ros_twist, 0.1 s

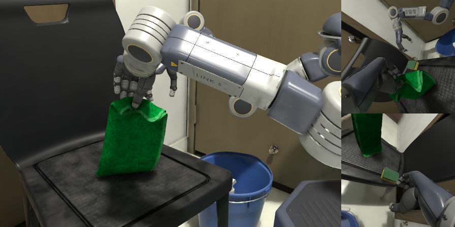R 585 -276 559, 0 0 -100, 91 42 0, 60, tips 15 10 124, 21 84 125, 4 85 125, -13 85 121, -27 87 109. L 651 19 651, 25 -27 -93, 5 96 -27, 4, tips 15 -39 123, 21 -58 125, 4 -58 125, -13 -52 122, -28 -55 109. Camera 626 703 904, -7 -92 -38, -100 7 0

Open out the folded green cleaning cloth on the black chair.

right_twist: {linear: {x: 0.000, y: 0.000, z: 0.000}, angular: {x: 0.00, y: 0.00, z: 0.00}}
right_gripper: {position: 0.060}
right_thumb: {thumb_x: 0.000, thumb_y: 0.000, thumb_z: 0.000}
right_index: {index_x: 0.000, index_y: 0.000, index_z: 0.000}
right_middle: {middle_x: 0.000, middle_y: 0.000, middle_z: 0.000}
right_ring: {ring_x: 0.000, ring_y: 0.000, ring_z: 0.000}
right_little: {little_x: 0.000, little_y: 0.000, little_z: 0.000}
left_twist: {linear: {x: -0.034, y: -0.134, z: 0.128}, angular: {x: -0.18, y: -0.02, z: -0.04}}
left_gripper: {position: 0.000}
left_thumb: {thumb_x: 0.000, thumb_y: 0.000, thumb_z: 0.000}
left_index: {index_x: 0.000, index_y: 0.000, index_z: 0.000}
left_middle: {middle_x: 0.000, middle_y: 0.000, middle_z: 0.000}
left_ring: {ring_x: 0.000, ring_y: 0.000, ring_z: 0.000}
left_little: {little_x: 0.000, little_y: 0.000, little_z: 0.000}
